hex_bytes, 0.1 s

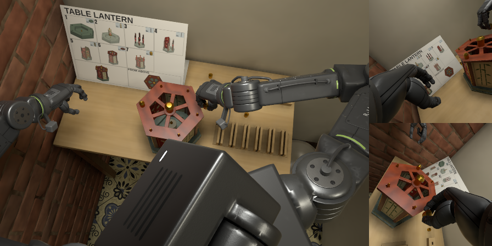R 60 817 354, 0 100 0, -76 0 64, 10, tips 13 26 105, 21 48 106, 5 50 105, -9 34 53, -18 33 48. L -307 803 352, 27 96 5, -37 15 -92, 30, tips 13 -17 105, 20 -60 106, 5 -60 105, -8 -34 56, -18 -33 50. Base. Camera 1063, 0 94 34, 100 0 0

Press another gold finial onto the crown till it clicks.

8FC8AF7D77F6808791FFF8008008008008008008008008008008008008008008008008008008008008009FD800800800800800800800800800800800800800800800800800800
